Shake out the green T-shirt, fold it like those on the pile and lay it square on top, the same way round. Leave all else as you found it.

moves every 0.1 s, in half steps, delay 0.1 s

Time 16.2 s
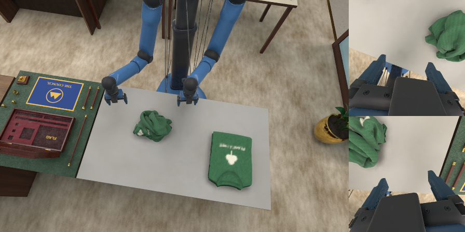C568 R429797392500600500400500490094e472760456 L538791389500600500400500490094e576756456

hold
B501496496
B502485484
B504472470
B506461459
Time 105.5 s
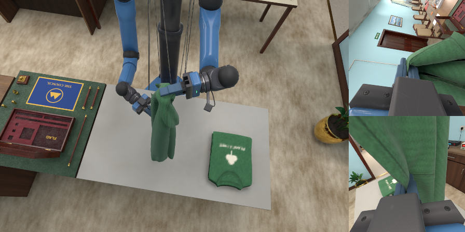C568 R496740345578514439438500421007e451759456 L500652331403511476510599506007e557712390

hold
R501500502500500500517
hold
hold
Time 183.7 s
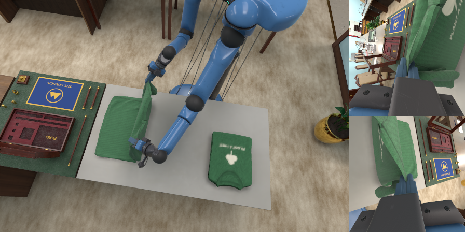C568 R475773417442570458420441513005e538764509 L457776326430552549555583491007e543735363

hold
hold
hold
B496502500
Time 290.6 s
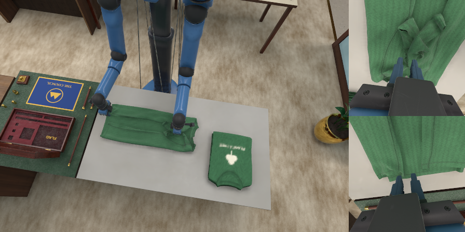C568 R406832389501600502484502401020e430768465 L524830356500600501516499599020e536766435

R499490498 L497490499
hold
L500500500
hold
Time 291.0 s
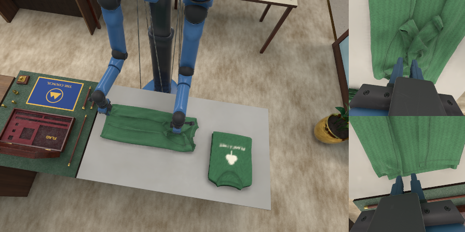C568 R406830389500600500484499401020e430768466 L524828356500600500516500599020e536766435

R501500502500500500540 L500498500500498500540
R506496499 L501496497498494501500
R513492495500504500500 L500494491498488501500
R522488490500506500500 L498490488500480500500
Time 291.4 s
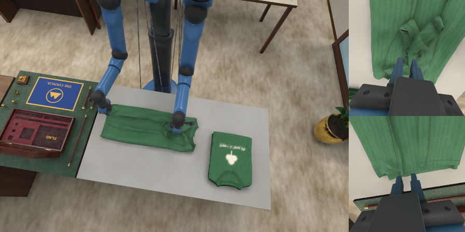C568 R407830389500600499483499401026e430768465 L524827356500600500513500599020e536765434

R529486486499508498500 L497486483500474500500
R535484485499510498500 L497484479500468500500
R537482484499510498500 L497484479498466501500
R538480483499510498500 L496482477498466501500
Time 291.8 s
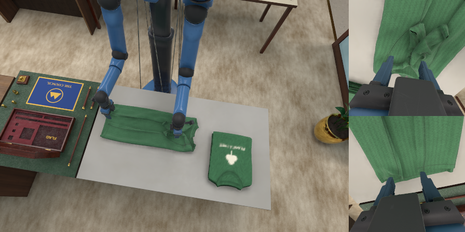C568 R414827386500600499477499403060e431768464 L523824351500600499491501600060e536764431

R538480483500510500500 L497482479498464501500
R538482483500510500500 L496482477498464501500
R538482483499510498500 L498482476499464503500
R537480484499510498500 L499482478501464502500
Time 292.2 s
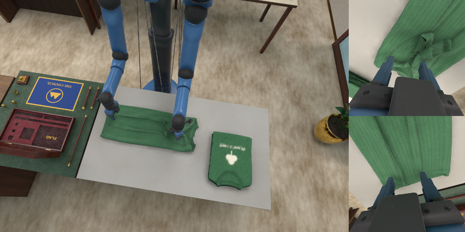C568 R422822382500600499469499405060e432768462 L522820346499600498464502593060e535763426

R537480484499510498500 L497482479500464500500
R538482483499510498500 L496482477498464501500
R538482483499510498500 L496482477498466501500
R537480484499510498500 L497482479498466501500
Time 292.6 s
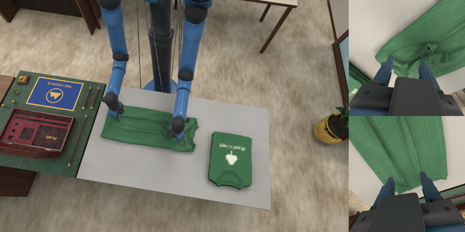C568 R431818378501600498461498408060e433767458 L522816341499600497439502579060e534760421

R538480483499510498500 L498482476499464503500
R538480483500510500500 L498482476499464503500
R538482485500510500500 L496482477498464501500
R538482483497512499500 L497482479498464501500
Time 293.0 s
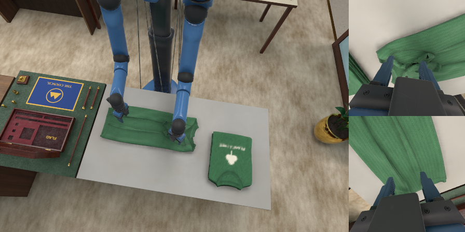C568 R439814374501600497454498411060e435766455 L521813336499600496420501559060e534758417

R538480483499510498500 L497482479500466500500
R537480484499510498500 L498480476500466500500
R537482484499510498500 L496482477499464503500
R538482483499510498500 L497482479499464503500
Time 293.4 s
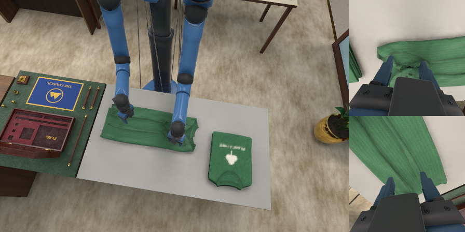C568 R448810370502600496447497415060e438765450 L520808331499600495406501535060e533755412

R538480483499510498500 L499482478498464501500
R538480483499510498500 L498482476498464501500
R537482484500510500500 L497482479498466501500
R538480483500510500500 L497480479498466501500
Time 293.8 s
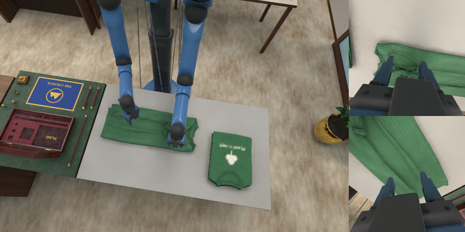C568 R456806367502600495440497420060e441763445 L520805325499600494400500508060e532752407

R539480484499510498500 L497482479500464500500
R538480483497510499500 L498482476500464500500
R537482484497510499500 L496482477499466503500
R537480484499512498500 L497482479499464503500
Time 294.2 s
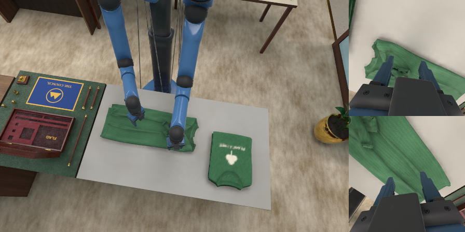C568 R465801363502600494434496425060e444761441 L519801320501600494402499480060e531748402

R539480484499512498500 L499482478498464501500
R538480483499510498500 L499482478498466501500
R538480483499508498500 L497482479498466501500
R535482485499508498500 L497482479498466501500
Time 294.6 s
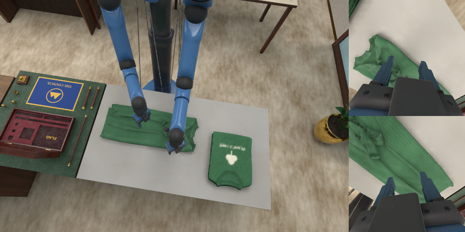C568 R474797359502600493428497431060e448758436 L519797315501600493411498454060e530744398

R532484487500508500500 L496484481498470501500
R522488490500508500500 L497488486500478500500
R515490494 L500492491500486500500
R508496498 L500496496
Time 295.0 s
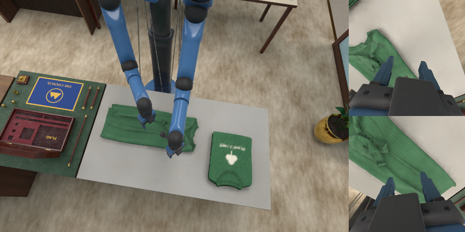C568 R480794356502600493424497435060e451755433 L518794311502600493422498437060e530741394

L500498500498498501500
hold
hold
hold
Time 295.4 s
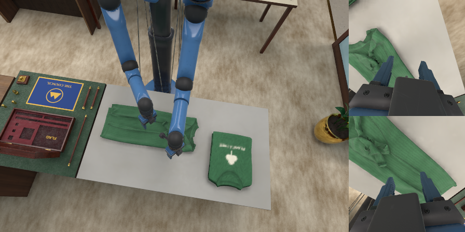C568 R480794356502600493424497435060e451755432 L518794311502600493424497436060e530741394

B499501494
B498502485
B497504474
L498498501 B495506464
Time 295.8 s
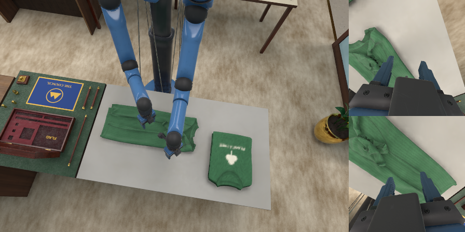C568 R478794356502600493423497437060e451755434 L515794311502600493422497437060e528741394

B494508454
B493509446
B493510439
B492511433
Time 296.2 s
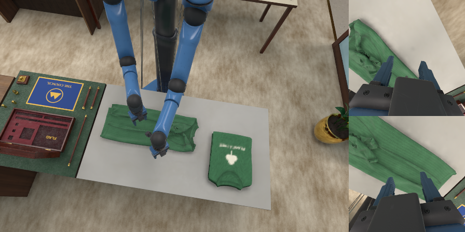C568 R461794362501600493413497450060e446755444 L490794311501600492413497451060e515741391

B491512428
B490513425
B491513423
B491513423
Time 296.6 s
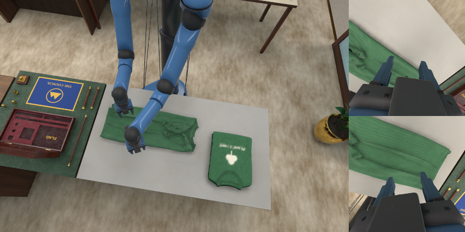C568 R440794375499600493404497471060e444755458 L457794319499600492404497471060e498741390

B491513425
B491512429
B492511433
B493510439
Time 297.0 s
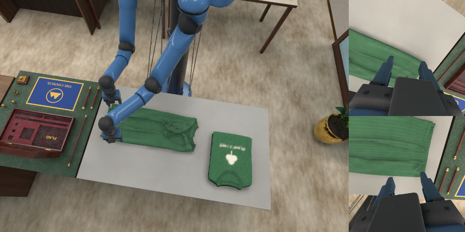C568 R422794392497600493400497493060e444755472 L426794333497600493400497494060e483741394

B493509447
B494507456
B496506464
B497504475
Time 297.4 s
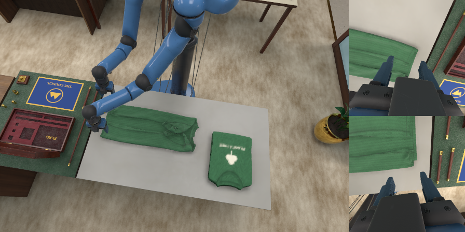C568 R412794406496600493400497509060e446755481 L407794348496600493401497510060e473741398

B498502486
hold
hold
hold
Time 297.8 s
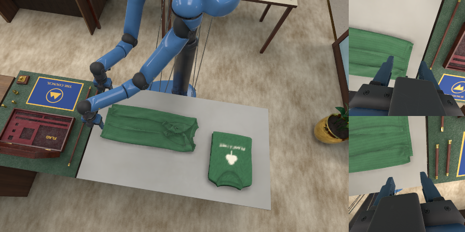C568 R410794409496600494401497513060e447755482 L402794351496600493401497513060e472741399

hold
R500500500 L500500500
R500508500e500510500 L500508500e500508500
R501520502e500522500 L501520502e500522500
R501532502e500534500 L501532502e500534500
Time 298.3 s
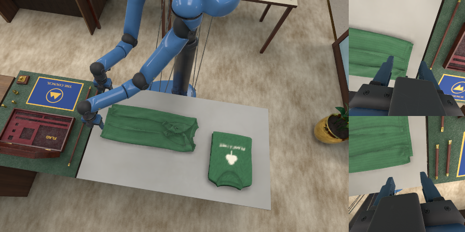C568 R410795409496600494401497513060e447758482 L402795351496600493401497513060e472743399

R500540500e500540500 L500540500e500540500
R500550500e501542502 L500548500e500542500
R500548500e501542502 L500548500e500540500
R500544500e500540500 L500544500e500540500
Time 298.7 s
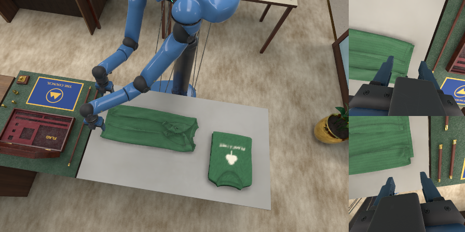C568 R410805409496600494401497513060e447767483 L402805351496600494401497513060e472752399

R500540500e500540500 L500540500e500540500
R500536500e500540500 L500536500e500540500
R500536500e500540500 L500536500e500540500
R500540500e500540500 L500540500e500540500
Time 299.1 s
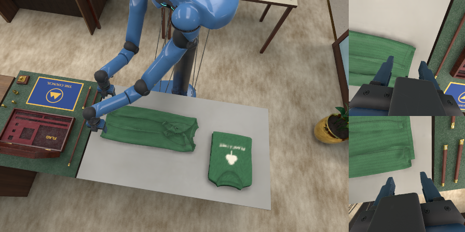C568 R410814409496600494401497513060e447776482 L402814351496600494401497513060e472761399

R501540502e500540500 L500540500e500540500
R501540502e500540500 L500540500e500540500
R500538500e500540500 L501538502e500540500
R500538500e500540500 L501538502e500540500
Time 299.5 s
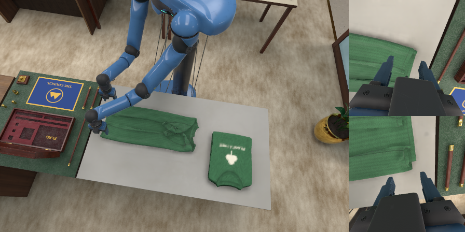C568 R410824409496600494401497513060e447785483 L402824351496600494401497513060e472770399

R500538500e500540500 L500538500e500540500
R500540500e500540500 L500538500e500540500
R502538499e500540500 L500538500e500540500
R503534501e500540500 L500536500e500540500
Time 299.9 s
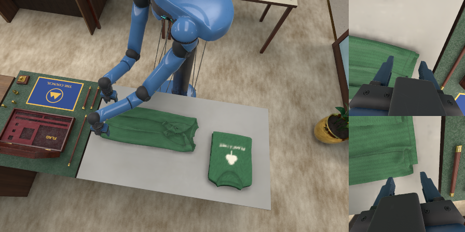C568 R410833409496600494401497513060e447794482 L402833351496600494401497513060e472779399

R501526502e499538498 L500526500e500540500
R500516500e499524498 L500514500e500526500
hold
hold
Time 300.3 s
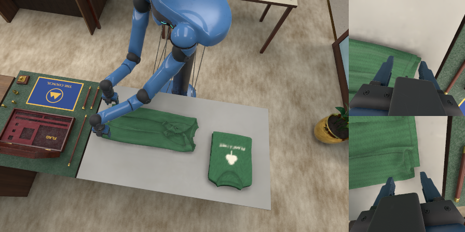C568 R410838409496600494401497513060e447799482 L402838351496600493401497513060e472785398

R501500502
hold
hold
R498504501 L498504501
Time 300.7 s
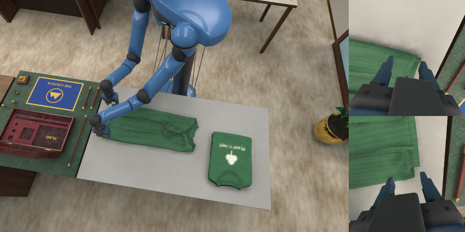C568 R410837409496600494401497513060e447799482 L402838351496600494401497513060e472785398

R498508501502500499500 L498508501502500499500
R497514502 L497512502
R495516503502502499500 L493516504503502498500
R495520503503502498500 L491520505503502498500
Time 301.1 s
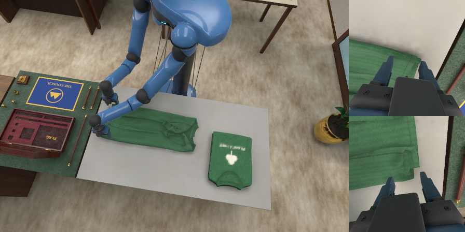C568 R409840410497600495401497513060e447799482 L401840351497600495401498514060e470783398

R495522503503502498500 L490522503503502498500
R493524504503502498500 L489522501503502498500
R493522504503502498500 L490520503503502498500
R495520503503502498500 L493520504503500498500
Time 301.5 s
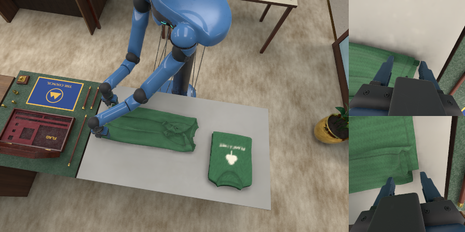C568 R408845410498600498401499515060e445798482 L399845352499600498401499515060e467779396

R496518505503502498500 L495518503503500498500
R497514502 L494512501
R498510501502500499500 L497508502
L498504501500500500500
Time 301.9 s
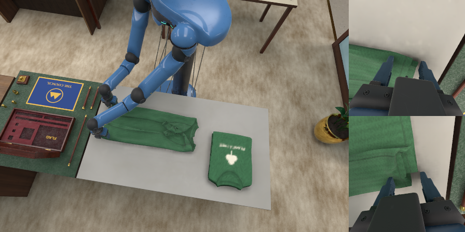C568 R407849411500600500401500515060e445798481 L398849353500600500401500515060e464775395

hold
hold
hold
R500500500 L500502500
R500502500 L500504500
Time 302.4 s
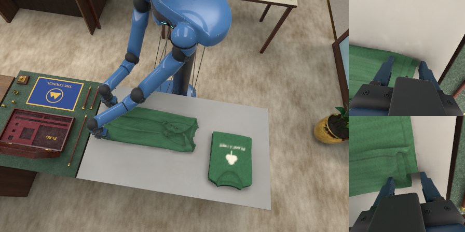C568 R407849411500600500401500515060e445798481 L398849353500600500401500515060e464775395

L500506500
R500502500 L500506500
L500506500
R500504500 L500508500
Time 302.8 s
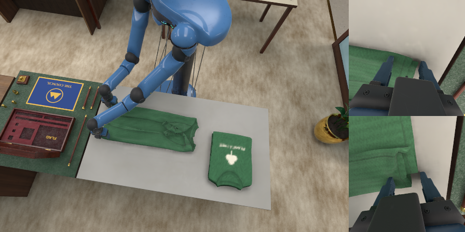C568 R407849411500600500401500515060e445798481 L398849353500600500401500515060e464774394

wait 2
L500508500
R498504501
L500510500
R500504500
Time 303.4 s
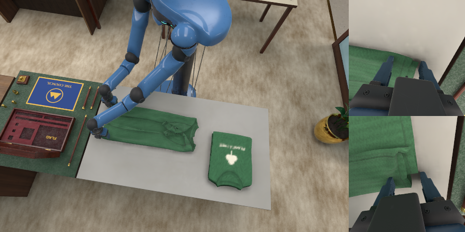C568 R407849411500600500401500515060e445798481 L398849353500600500401501515060e463773394

L500508500
R499506498
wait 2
R500506500500500500460 L500508500500500500460
R500506500501500497460 L500508500501500497460
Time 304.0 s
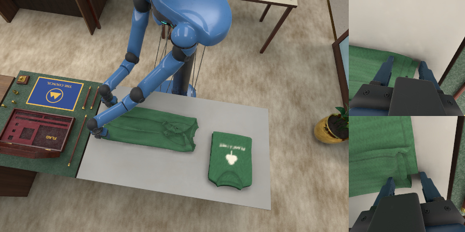C568 R407850411500600500401500515060e444798481 L398849353501600499401501515060e463773394

R500504500500500496460 L503508501501500497460
R504504500 L504508500499500498490
R508504498 L507508501500500500490
R510504497502500499490 L509510500501500502490
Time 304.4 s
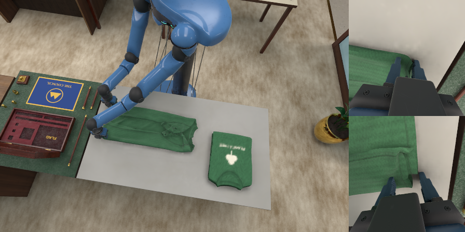C568 R408850411503600499401503515041e444798481 L399849352503600499401503515020e463773394

R509504500502500499490 L511510499500500500490
R509506500501500502490 L511510499500500500490
R510506497501500502490 L511510499500500500494
R511506499500500500490 L512510498502500499494
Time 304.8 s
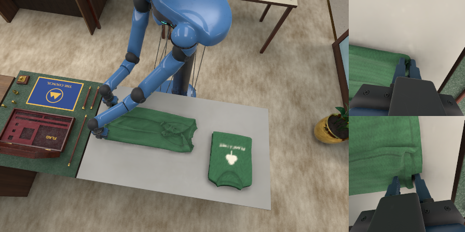C568 R410850410502600499401503515032e445798481 L400849352502600499401503515012e465776395

R509508500502500499490 L512510498502500499494
R509508500502500499494 L513510499500500500492
R511508499502500499494 L513510499500500500493
R512508498503500501490 L513510499500500500495
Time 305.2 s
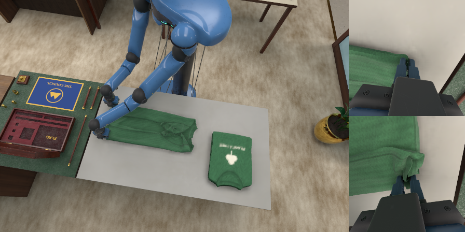C568 R411850410503600499401503515025e446798481 L402849352502600499401503515006e467778395

R512508500503500501490 L513510499
R505508501500500500494
R503508501500500500495
hold
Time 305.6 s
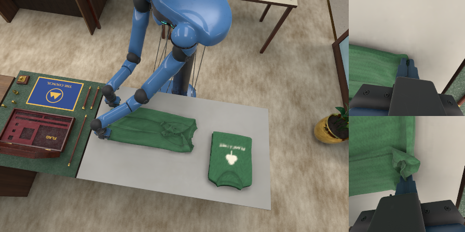C568 R413850410502600499401503515009e447799482 L404849352502600499401502516005e469780396

hold
L503510498
hold
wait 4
R503502501 L504504500500500500500
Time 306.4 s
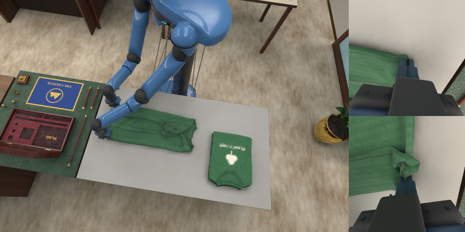C568 R414850410502600499401502515003e447799482 L404849352502600499401502516005e469780396

R504494500501502502500 L508496498499500503500
R509480500499502505500 L511484496496500505500
R512468500495500507500 L514472497495500507500
R516462500496500509500 L517464497495500507500
